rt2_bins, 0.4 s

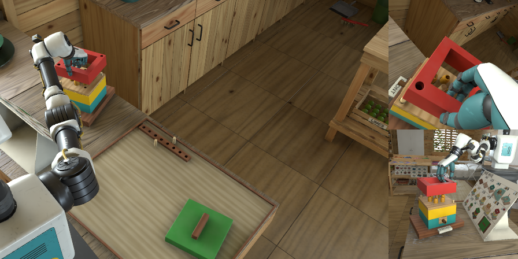R 637 -536 243, 5 4 -100, 48 -88 -1, 19, tips 15 26 127, 23 60 123, 4 60 120, -10 40 66, -22 39 59. Base. Camera -567 62 1288, 45 -52 -72, -68 -73 10

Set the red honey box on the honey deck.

0 132 131 106 127 126 129 244 128 128 128 128 128 128 128 128 128 128 128 128 128 128 128 128 128 128
